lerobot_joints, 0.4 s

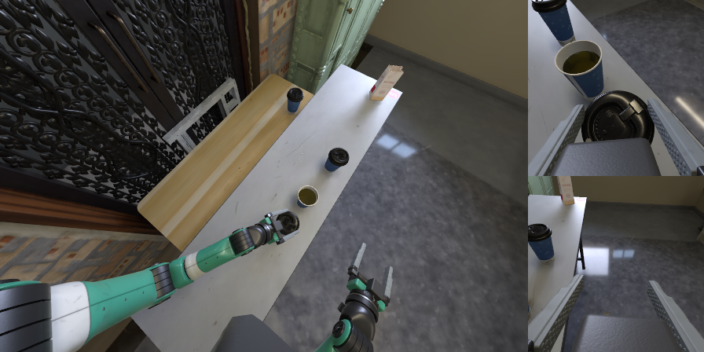R joints 8 -12 122 0 -49 0, 412 -258 1037, 87 -12 -47, -14 -99 0, 80. L joints -28 -6 97 1 -43 -1, 373 2 912, 66 -36 -66, -48 -88 0, 79. Torso joints 409. Base. Camera 245 34 1619, 29 22 -93, 60 -80 0
{"right_j1.pos": 7.9, "right_j2.pos": -11.9, "right_j3.pos": 122.3, "right_j4.pos": -0.2, "right_j5.pos": -48.6, "right_j6.pos": 0.1, "right_grip.pos": 100, "left_j1.pos": -27.5, "left_j2.pos": -5.6, "left_j3.pos": 97.2, "left_j4.pos": 1.1, "left_j5.pos": -42.9, "left_j6.pos": -1.2, "left_grip.pos": 98, "t1.pos": 408.6, "forward.pos": 0.0, "left.pos": 0.0, "turn_left.pos": 0.0}

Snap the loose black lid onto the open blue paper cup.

{"right_j1.pos": 7.9, "right_j2.pos": -11.8, "right_j3.pos": 122.3, "right_j4.pos": -0.2, "right_j5.pos": -48.6, "right_j6.pos": 0.1, "right_grip.pos": 100, "left_j1.pos": -23.0, "left_j2.pos": 14.5, "left_j3.pos": 81.5, "left_j4.pos": 0.1, "left_j5.pos": -51.3, "left_j6.pos": 0.1, "left_grip.pos": 91, "t1.pos": 408.6, "forward.pos": 0.0, "left.pos": 0.0, "turn_left.pos": 0.0}
